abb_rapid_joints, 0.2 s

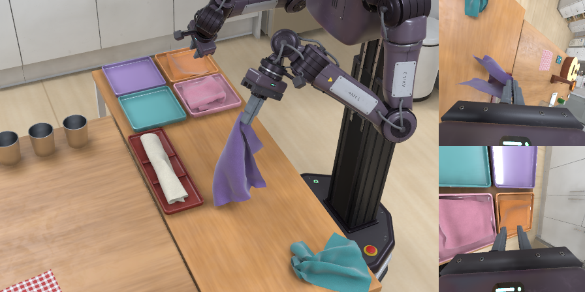R joints -14 22 0 117 -37 -109 -142, 360 -356 134, 0 -54 -84, 5 -84 54, 22. L joints 0 17 -15 135 -27 -103 -34, 450 183 288, 56 20 -81, 80 12 58, 2. Torso joints 790. Base. Camera 1067 1300 1339, -33 -67 -67, -91 42 3
T_ROB_R: MoveAbsJ [-13.7,21.6,0.4,117.2,-37.2,-108.9,-142.3], vmax, fine, tool0;
T_ROB_R: g_MoveTo 22.4;
T_ROB_L: MoveAbsJ [-0.1,17.3,-15.4,135.4,-27.5,-103.2,-33.7], vmax, fine, tool0;
T_ROB_L: g_MoveTo 2.1;
Set_torso [790.2];
Set_base [0.0,0.0,0.0];

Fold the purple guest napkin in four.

T_ROB_L: MoveAbsJ [0.7,16.0,-17.9,137.8,-28.0,-102.0,-34.2], vmax, fine, tool0;
T_ROB_L: g_MoveTo 3.3;
Set_base [-0.1,0.0,0.0];
